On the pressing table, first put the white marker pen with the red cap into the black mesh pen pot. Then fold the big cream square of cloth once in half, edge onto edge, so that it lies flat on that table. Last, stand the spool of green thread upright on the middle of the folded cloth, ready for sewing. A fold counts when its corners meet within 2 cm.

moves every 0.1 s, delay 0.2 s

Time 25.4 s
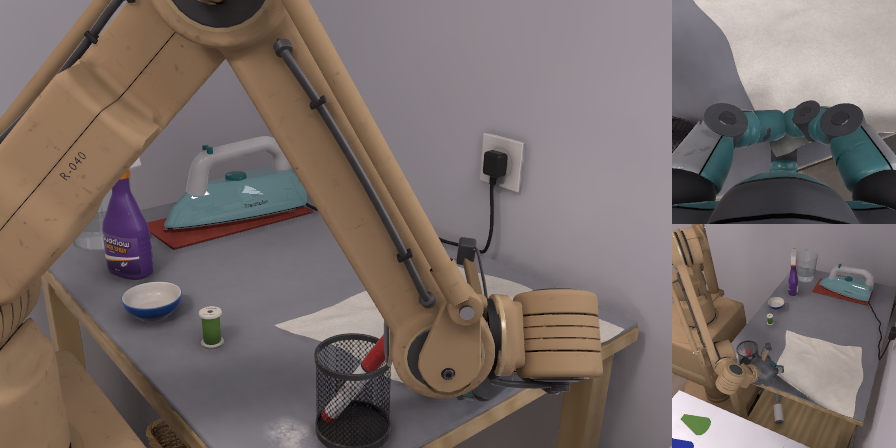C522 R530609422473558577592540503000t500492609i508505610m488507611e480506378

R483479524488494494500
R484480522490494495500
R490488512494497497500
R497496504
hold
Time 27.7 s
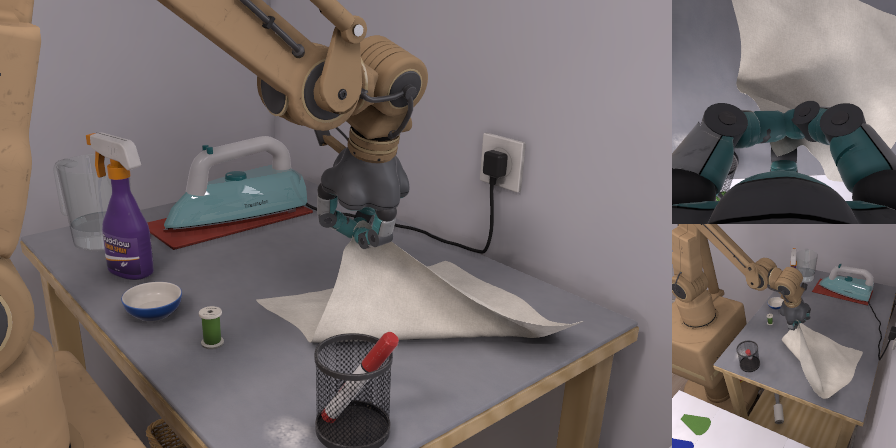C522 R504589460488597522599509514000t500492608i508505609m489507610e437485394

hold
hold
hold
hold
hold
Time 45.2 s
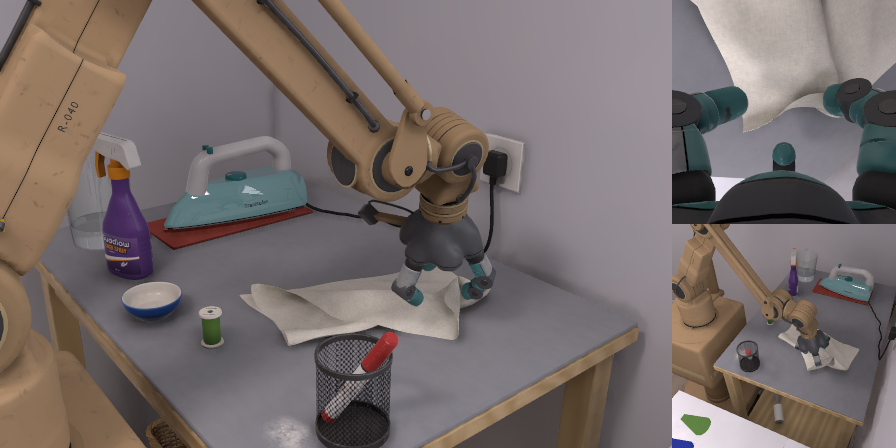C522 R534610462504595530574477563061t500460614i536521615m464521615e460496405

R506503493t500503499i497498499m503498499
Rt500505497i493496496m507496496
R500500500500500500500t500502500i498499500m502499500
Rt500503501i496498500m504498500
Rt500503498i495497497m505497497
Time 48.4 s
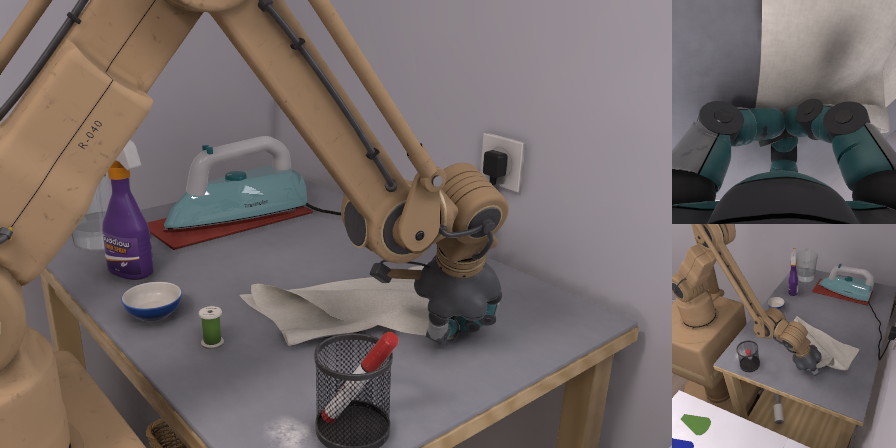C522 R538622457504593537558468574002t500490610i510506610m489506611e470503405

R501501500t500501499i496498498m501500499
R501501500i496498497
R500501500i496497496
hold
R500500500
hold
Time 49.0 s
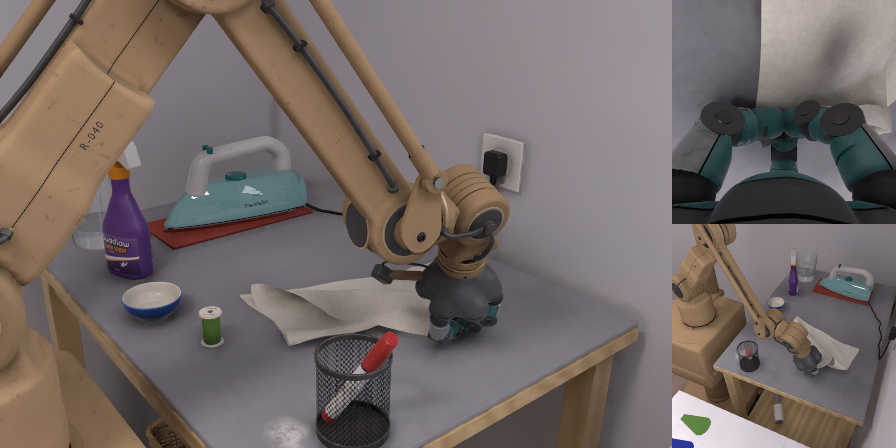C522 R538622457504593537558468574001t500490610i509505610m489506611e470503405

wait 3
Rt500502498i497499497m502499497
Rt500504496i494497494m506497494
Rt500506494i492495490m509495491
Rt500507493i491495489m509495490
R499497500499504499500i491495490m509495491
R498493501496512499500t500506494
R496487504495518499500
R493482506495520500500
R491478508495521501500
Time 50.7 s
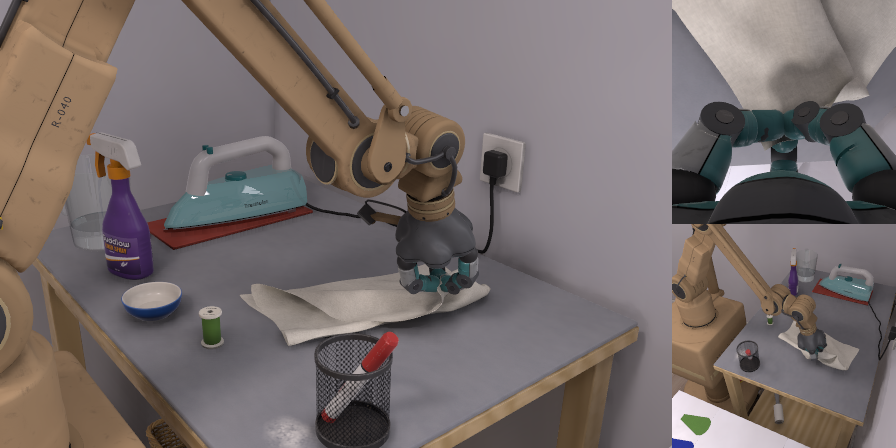C522 R533608463516597520588477542000t500491609i508505609m490506610e457495406

R488478523497516501500
R490482523497514501500
R493488517498509501500
R497494508
R499498502500501500500
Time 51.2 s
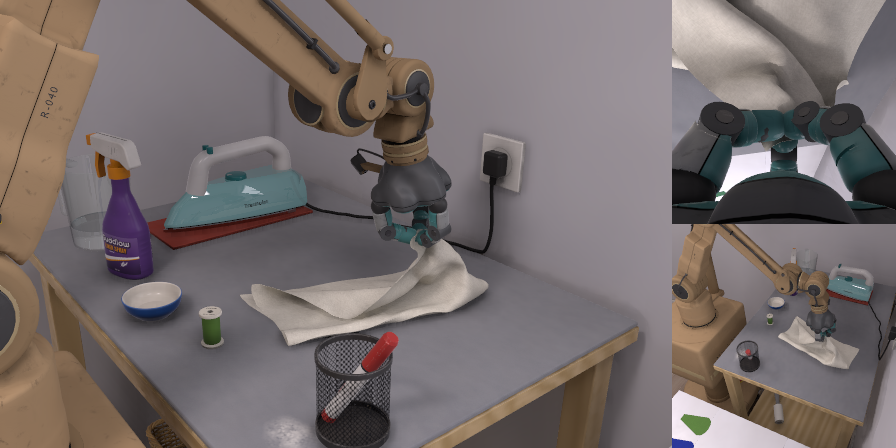C522 R526596475518598508597481517000t500491609i508505609m490506610e449492408

R500500500
hold
hold
hold
hold
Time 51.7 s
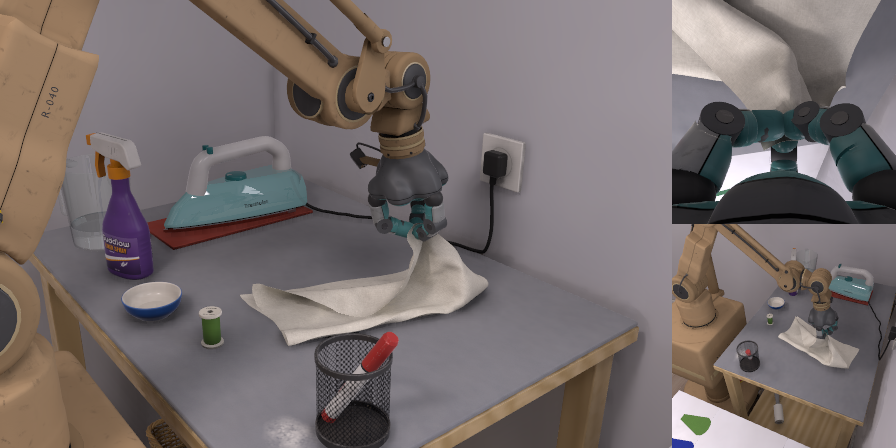C522 R526596476518598507597481515000t500491609i508505609m490506610e449492409

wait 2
R498496508499504500500
R496492517497508501500
R496491525495512501500
R497493528495513501500
R500498530494514500500
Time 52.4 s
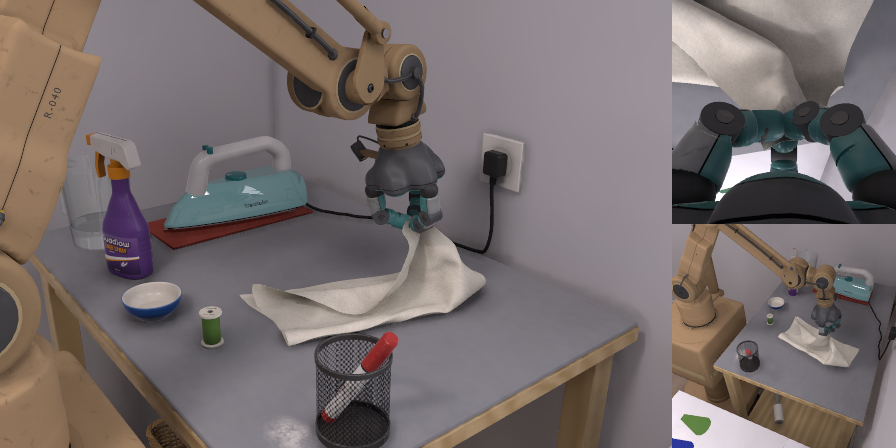C522 R525594481517598503598483509000t500491609i508505609m490506610e449493411

R502502531494514500500
R505508530494513500500
R508512526494511501500
R509514522495509501500
R508513516496508500500
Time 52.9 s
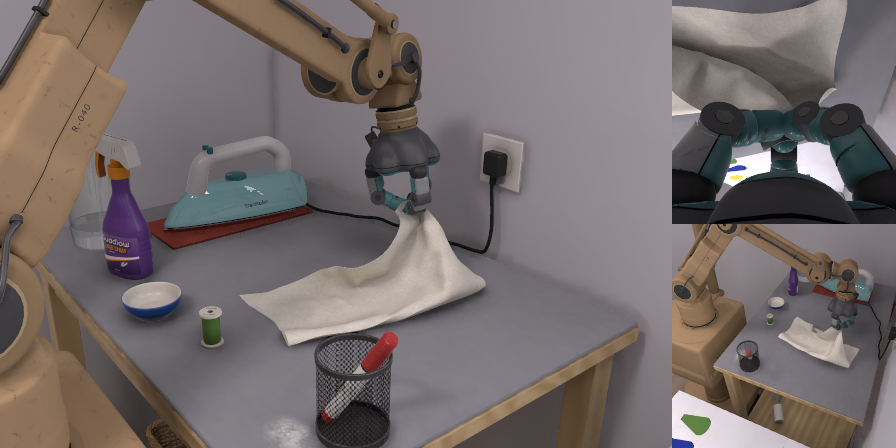C522 R526595496516598488598483486000t500491608i508505609m490506610e453502423

R504508508
R501503503499501500500
hold
hold
hold
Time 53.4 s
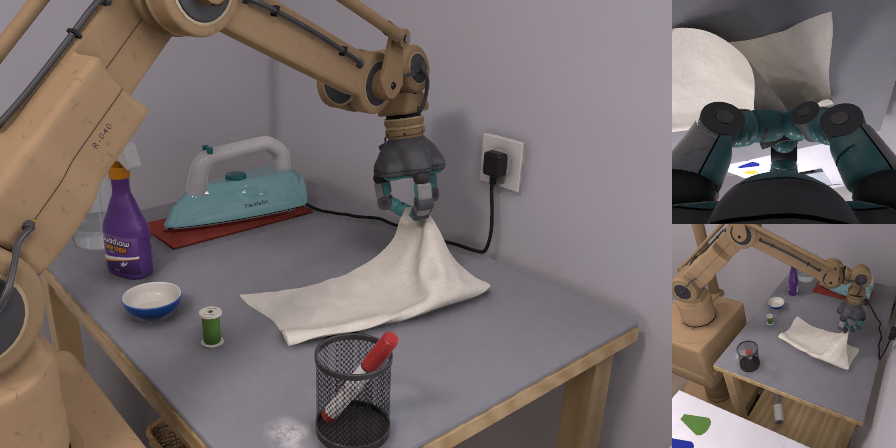C522 R528599502514597482596483478000t500491608i508505609m490506610e458511432

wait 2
R504505500498506500500
R509513500496511500500
R514522503496511501500
R515527505495507501500
R514529507495505501500
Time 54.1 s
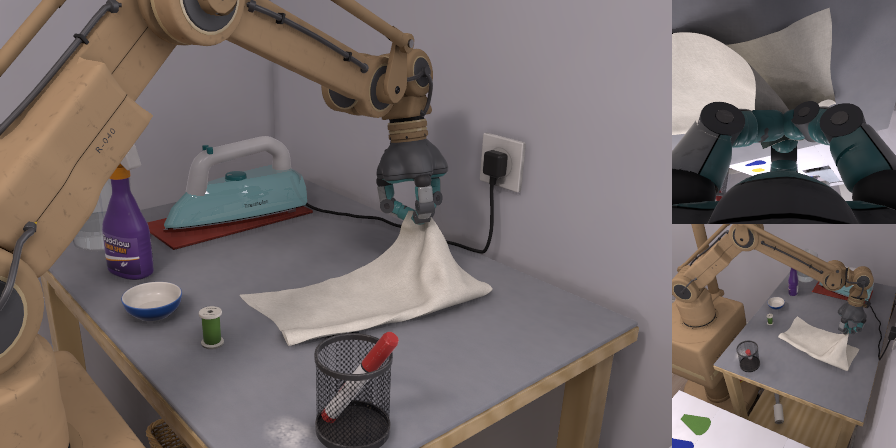C522 R530602502512597478594482472000t500491608i508505609m490506610e461515434

R512529509495505501500
R509525510496503501500
R506519509497501500500
R502511505
hold
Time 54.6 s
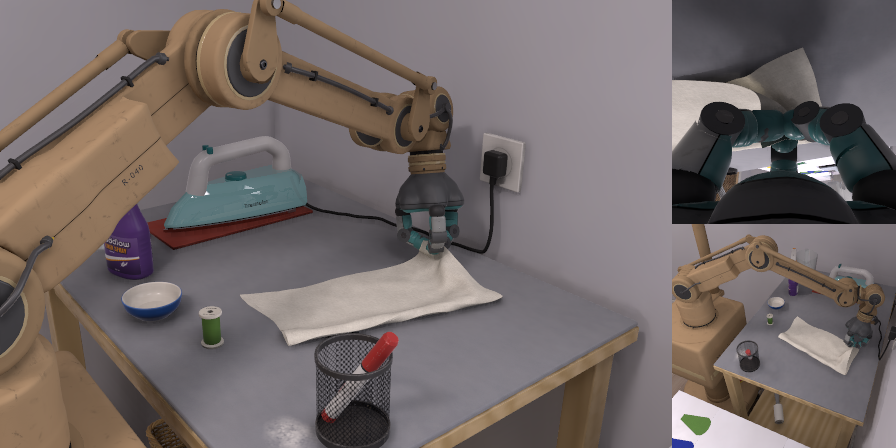C522 R537616506507595469591481464000t500491608i508505609m490506610e468533443

hold
R500499500
R500500501
R500504505500501500500
R501508508500503500500
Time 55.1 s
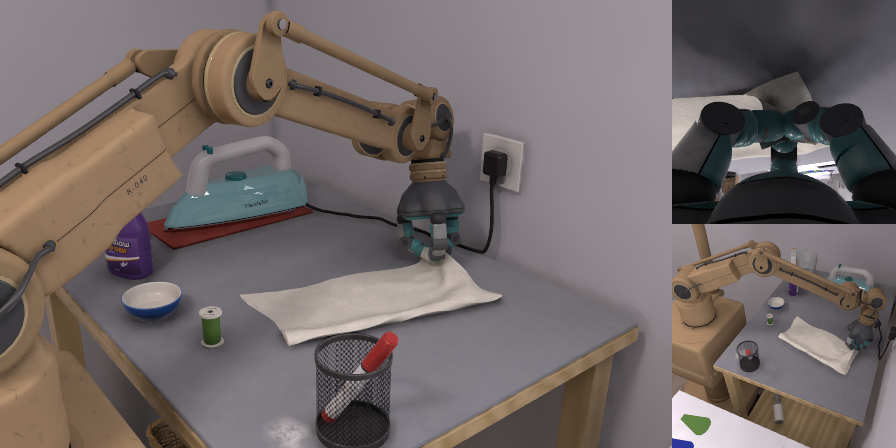C522 R537619508508594468591480464000t500491608i508505609m490506610e469537444

R501508509
R501506506
R500503503
hold
hold
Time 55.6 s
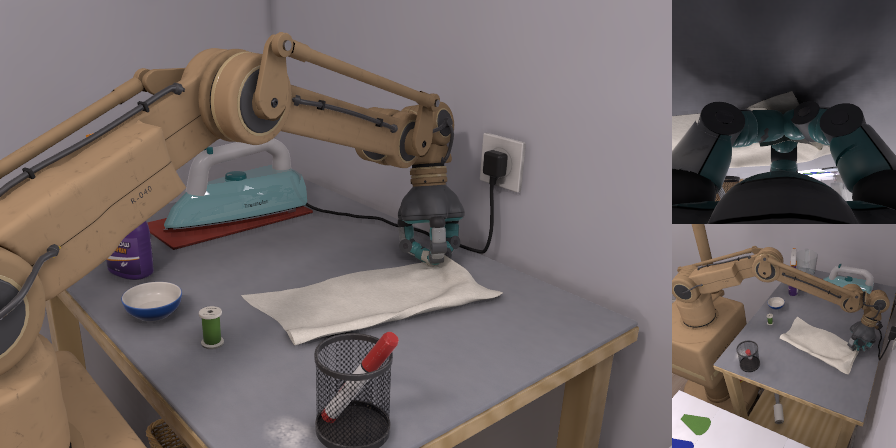C522 R538623511507594468590480461000t500491608i508505609m490506610e470543447

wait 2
R500499500t500506495
R500498500t500501497i496498494m504497494
R500498500t500492501i505503499m496502498
R500497501t500487502i511507500m491505499
R500496504t500486502i513507502m490506500
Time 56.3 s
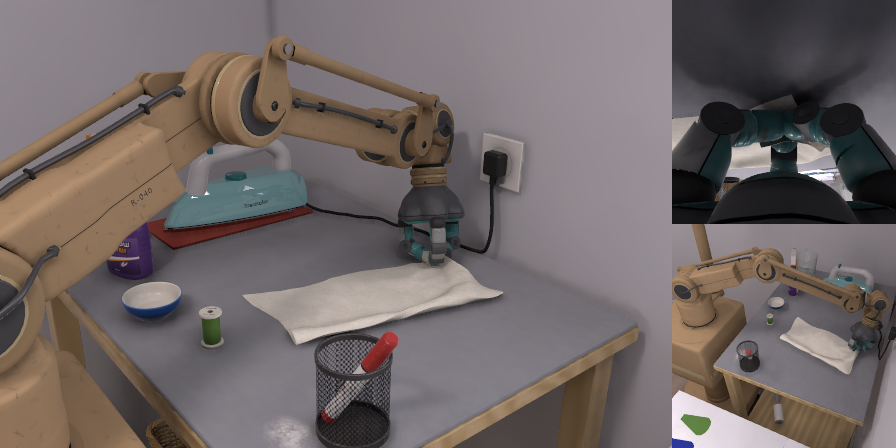C522 R538623511507594468590480461001t500490608i508505609m489506610e470543447

R499495508t500492501i510506502
R499492510i505503501
R499487510m498501501
R500480507
R498474502
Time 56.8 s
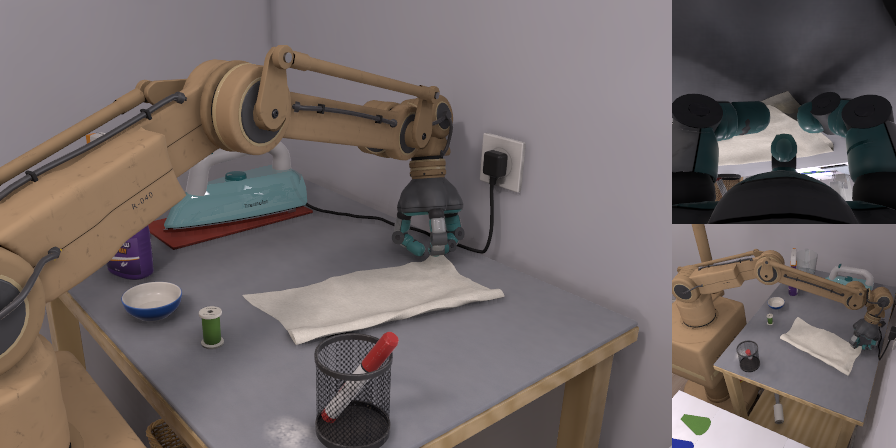C522 R538620515507594468590480461026t500477610i520512609m480512609e470546448

R488466495
R480463490
R483474492
hold
R500499500
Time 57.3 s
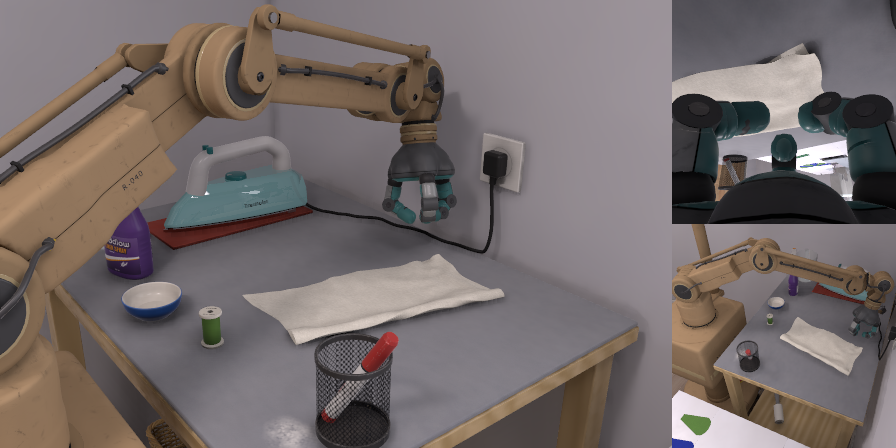C522 R532604514507594468590480462026t500477610i520512609m479512610e466535446

hold
R498499498501501500500t500498500i501501500m499501500
R490497493502506499500t500495500i504503500m496502500
R479493486504512497500t500491500i507504500m493504500
R466490479507519495500t500491499i508505500m492505500
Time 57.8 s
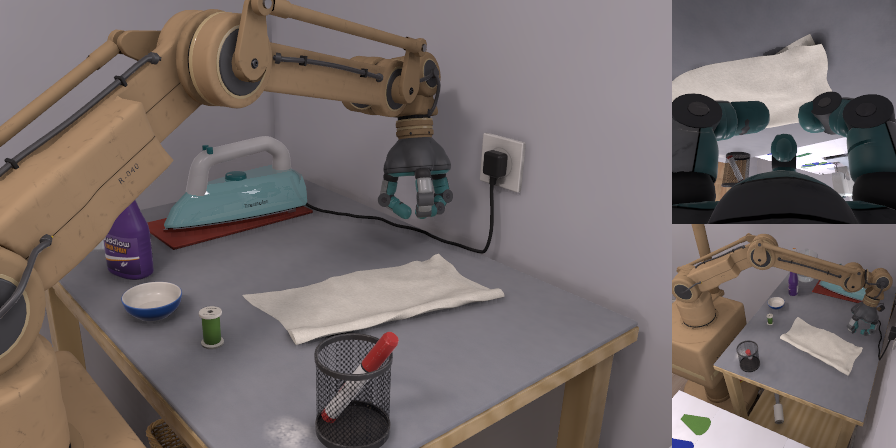C522 R531603513506595468590481460027t500476610i521512609m479512610e465532445

R459491476509523494500
R455495475509525495500t500496500
R454499475509526496500
R454501476509527497500
R454503477509527498500
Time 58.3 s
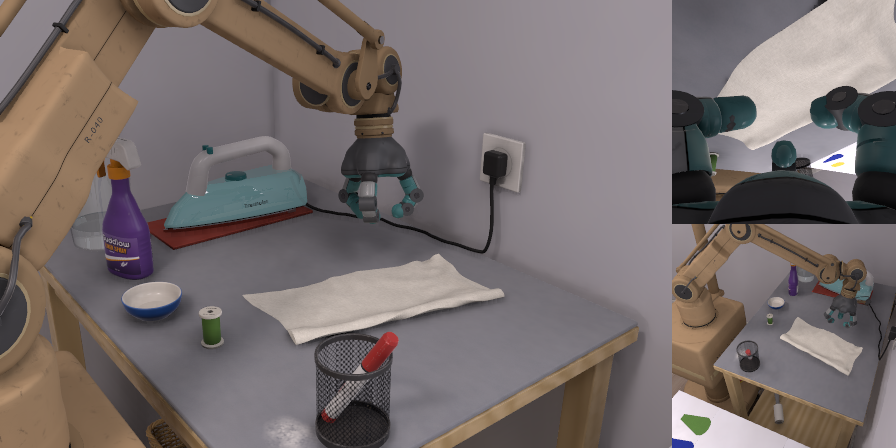C522 R512600502505598480566481427046t500466609i529517609m471517609e454509433

R454504477508527499500
R454504476508527500500
R453504477508527501500
R455504477507526502500
R463503482505518501500
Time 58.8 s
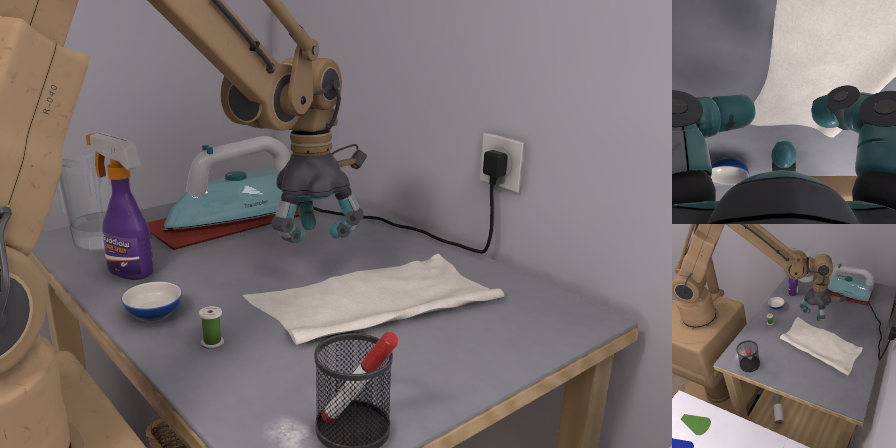C522 R487602489502600494523493403048t500465610i530517609m471517610e441494418

R474502487503509501500
R486501493501504501500
hold
hold
hold
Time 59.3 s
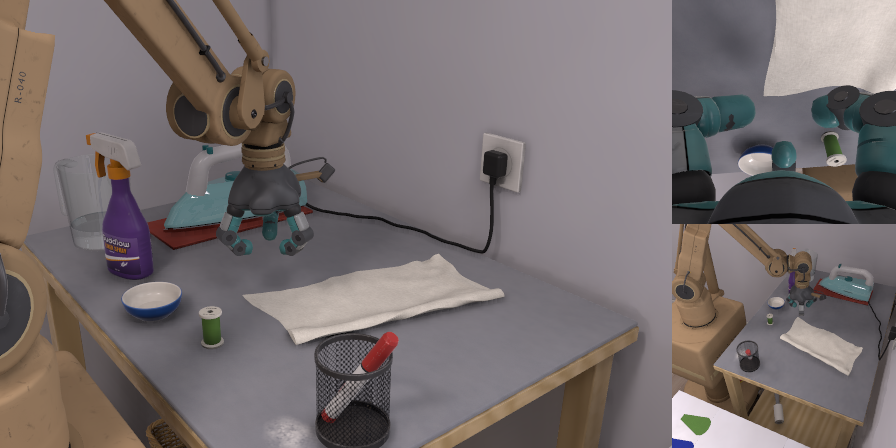C522 R473603482500600500499500400048t500465610i530517609m470517610e433488409

R495500491
R490499481
R485498471
R482498466
R481498464
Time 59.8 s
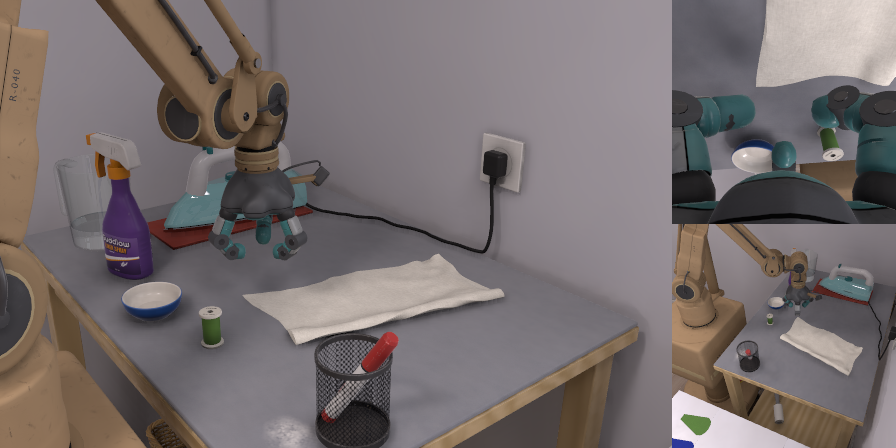C522 R470603477500600500499500400048t500465610i530517609m470517610e432487407

R480498463
R481499463
R481499464
R485499471
R489499479
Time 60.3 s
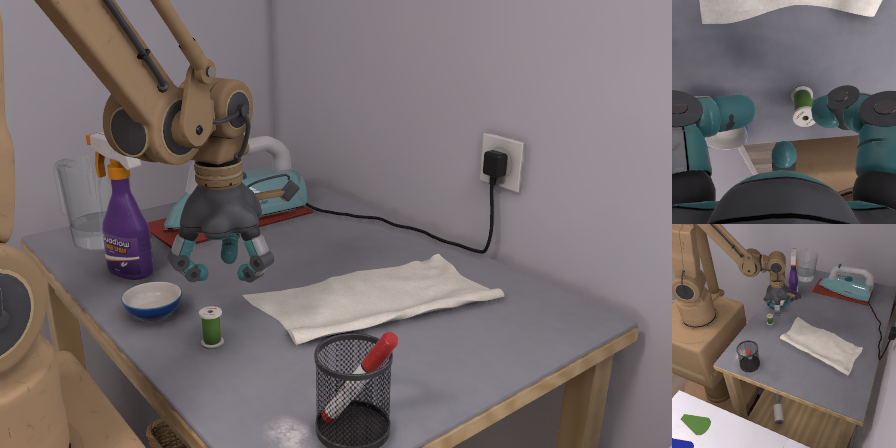C522 R460603458500600501500501400048t500465610i530517609m470517610e424482392

R494499489
hold
hold
hold
R502513499
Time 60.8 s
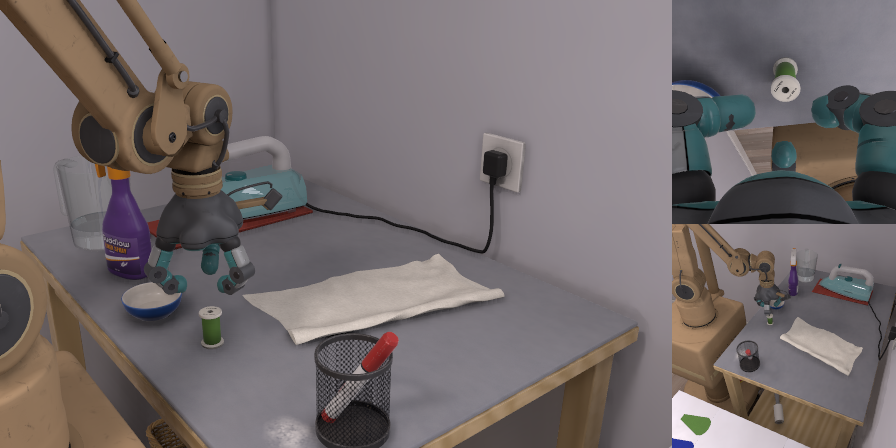C522 R456602450500600500500500400048t500465610i530517609m470517610e419481383

R503525498
R503527499
R501522499
R500520499
R500519500
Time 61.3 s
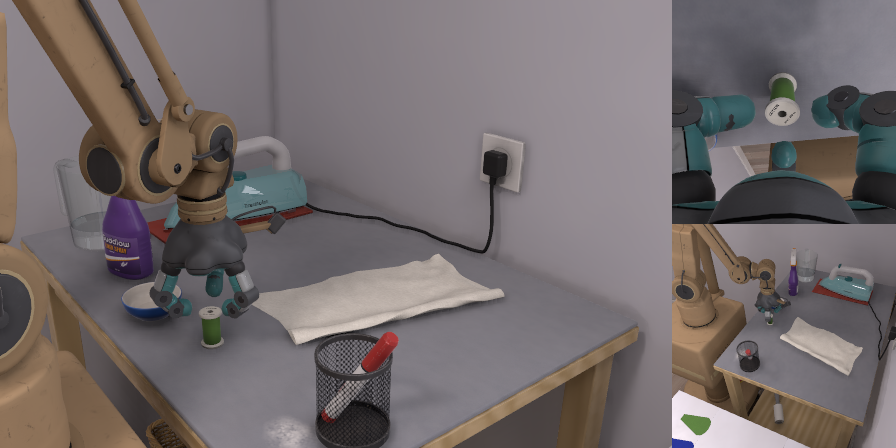C522 R457612450500600500500500400048t500465610i530517609m470517610e425482392

R501512500
R500503500
hold
hold
Rt500502500i499499500m501499500
